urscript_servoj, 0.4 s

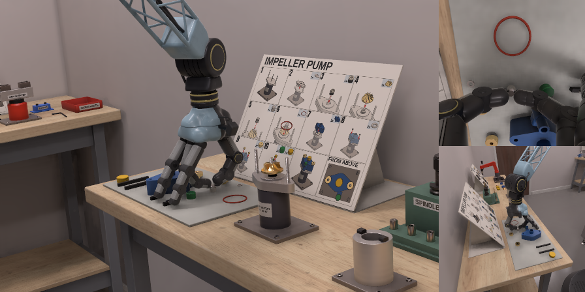R joints 57 72 51 108 99 -48 25, 642 -194 872, 0 0 -100, -96 -27 0, 6, tips 0 -17 158, 30 110 168, 0 13 160, -30 113 167. Torso joints 680. Base. Camera 226 -1652 1334, 28 93 -24, 95 -31 -8
servoj([1.0033, 1.2547, 0.8928, 1.8814, 1.7209, -0.8440, 0.4398])
rq_move(245)
set_thumb([0.000, -0.017, 0.158])
set_index([0.030, 0.110, 0.168])
set_middle([0.000, 0.013, 0.160])
set_ring([-0.030, 0.113, 0.167])
set_torso([0.680])
set_base([0.000, 0.000, 0.0000])

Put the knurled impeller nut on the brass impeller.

servoj([1.0028, 1.2521, 0.8950, 1.8823, 1.7238, -0.8459, 0.4398])
rq_move(255)
set_thumb([0.000, -0.009, 0.154])
set_index([0.030, 0.100, 0.174])
set_middle([0.000, 0.000, 0.153])
set_ring([-0.030, 0.100, 0.174])
set_base([0.000, 0.000, 0.0001])
